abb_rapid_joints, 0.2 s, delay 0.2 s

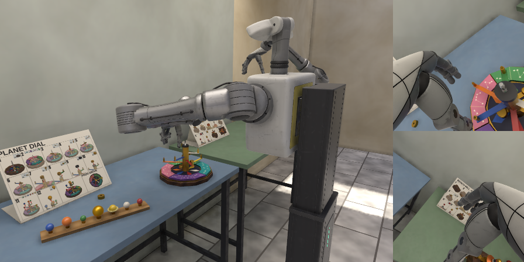R joints -9 90 58 122 98 -100 31, 408 -525 522, 0 0 -100, 100 0 0, 104, tips 9 -10 133, 25 112 135, 7 113 135, -11 113 131. L joints 71 40 -81 126 36 -91 101, 575 24 194, 2 0 -100, -100 1 -2, 80, tips 11 -3 134, 25 -101 136, 7 -98 135, -11 -44 71. Torso joints 790. Base. Camera -329 1010 611, 58 -77 -26, -80 -60 -1
T_ROB_R: MoveAbsJ [-8.6,89.7,57.7,122.1,98.0,-99.7,30.9], vmax, fine, tool0;
T_ROB_R: g_MoveTo 103.7;
T_ROB_R: Set_thumb [8.8,-9.9,133.1];
T_ROB_R: Set_index [24.9,112.3,134.9];
T_ROB_R: Set_middle [6.5,112.7,135.3];
T_ROB_R: Set_ring [-11.4,113.1,131.3];
T_ROB_L: MoveAbsJ [71.3,40.4,-81.4,126.1,35.6,-90.9,101.4], vmax, fine, tool0;
T_ROB_L: g_MoveTo 80.0;
T_ROB_L: Set_thumb [10.9,-3.3,133.6];
T_ROB_L: Set_index [25.2,-101.2,135.8];
T_ROB_L: Set_middle [6.6,-97.8,135.2];
T_ROB_L: Set_ring [-10.6,-43.8,70.9];
Set_torso [790.3];
Set_base [0.0,0.0,0.0];

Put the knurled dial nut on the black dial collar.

T_ROB_R: MoveAbsJ [-8.6,89.7,57.7,121.9,97.9,-99.7,30.7], vmax, fine, tool0;
T_ROB_L: MoveAbsJ [65.9,54.9,-81.1,124.6,33.2,-76.9,92.5], vmax, fine, tool0;
T_ROB_L: g_MoveTo 49.8;
T_ROB_L: Set_thumb [13.9,-20.8,133.7];
T_ROB_L: Set_index [25.1,-87.0,135.4];
T_ROB_L: Set_middle [6.6,-80.8,135.2];
T_ROB_L: Set_ring [-10.6,-43.8,71.0];
Set_base [-0.1,-0.2,0.0];
